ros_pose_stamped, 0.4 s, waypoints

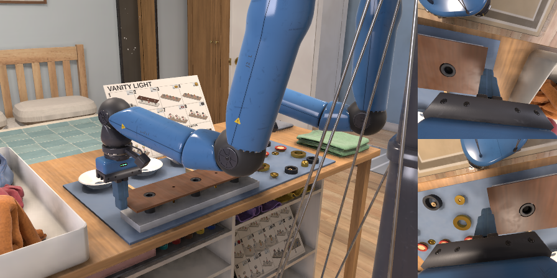R 375 -191 876, -1 -1 -100, 21 98 -1, 0. L 474 257 876, 0 1 -100, 21 98 1, 0. Base. Camera -226 811 1319, 58 -75 -31, -79 -61 0
right_pose: {position: {x: 0.3753, y: -0.1909, z: 0.8760}, orientation: {x: -0.107, y: -0.994, z: 0.004, w: 0.003}}
right_gripper: {position: 0.0000}
left_pose: {position: {x: 0.4739, y: 0.2568, z: 0.8761}, orientation: {x: -0.108, y: -0.994, z: -0.003, w: 0.001}}
left_gripper: {position: 0.0000}
base: {forward: 0.0000, left: 0.0000, turn_left: 0.000}

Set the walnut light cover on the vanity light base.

right_pose: {position: {x: 0.3756, y: -0.1895, z: 0.8638}, orientation: {x: -0.106, y: -0.994, z: 0.000, w: 0.002}}
right_gripper: {position: 0.0003}
left_pose: {position: {x: 0.4732, y: 0.2549, z: 0.8638}, orientation: {x: -0.109, y: -0.994, z: 0.000, w: 0.001}}
base: {forward: 0.0001, left: 0.0001, turn_left: 0.000}
